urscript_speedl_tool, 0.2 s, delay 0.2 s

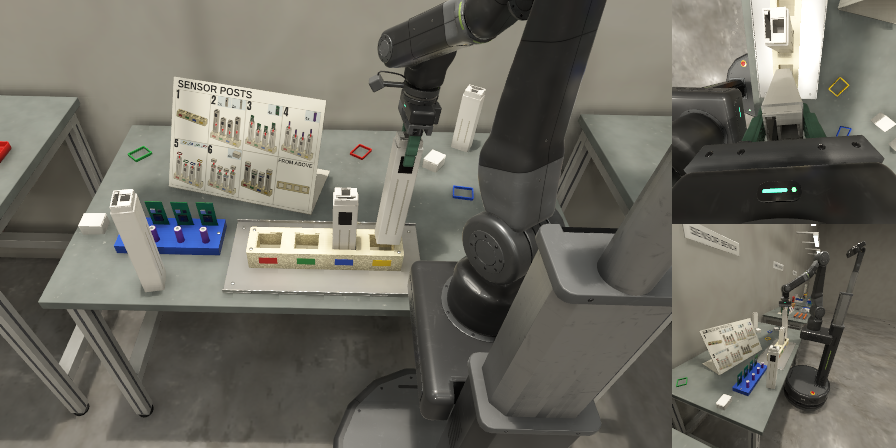R 157 618 805, -9 99 -13, -7 12 99, 45. Base. Camera 926, 1 72 70, 100 -2 0

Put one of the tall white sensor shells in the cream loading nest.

speedl(in_tool([0.014, 0.002, 0.007, -0.01, 0.02, 0.05]), a=5)
rq_move(177)
set_base([0.000, 0.000, 0.00])
